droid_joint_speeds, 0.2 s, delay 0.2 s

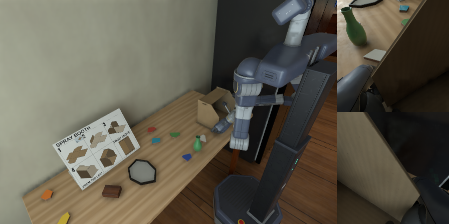R joints -50 -21 12 99 -33 -68 132, 363 -159 16, 40 31 -86, 33 -93 -18, 21, tips 17 21 106, 17 72 107, 6 44 73, -10 40 63, -21 39 57. L joints -38 -7 -18 89 -38 -94 158, 325 76 16, 47 -16 -86, -4 -99 17, 21, tips 17 -22 107, 17 -72 107, 7 -43 73, -10 -40 62, -22 -39 57. Torso joints 741. Base. Camera -313 928 946, 66 -46 -59, -61 -79 -7

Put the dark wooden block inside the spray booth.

[0.01, -0.13, -0.11, 0.21, -0.01, -0.18, 0.01, 0.78, 0.000, 0.000, 0.000, 0.000, 0.000, 0.000, 0.000, 0.000, 0.000, 0.000, 0.000, 0.006, 0.000, 0.000, 0.000, -0.05, -0.09, -0.08, 0.19, -0.01, -0.14, 0.01, 0.77, 0.000, 0.000, 0.000, 0.000, 0.000, 0.000, 0.000, 0.000, 0.000, 0.000, 0.000, 0.007, 0.002, 0.000, 0.005, 0.000, 0.000, 0.000, 0.00]
